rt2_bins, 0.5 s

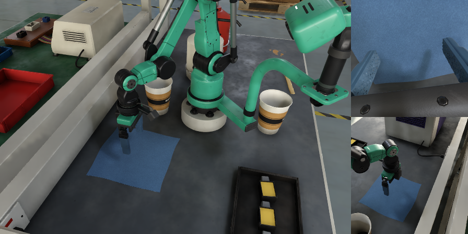R 258 42 63, 0 0 -100, 72 69 0, 76. Camera 442 575 587, -39 -67 -63, -86 50 1

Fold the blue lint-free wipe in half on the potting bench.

0 129 128 107 129 130 128 0
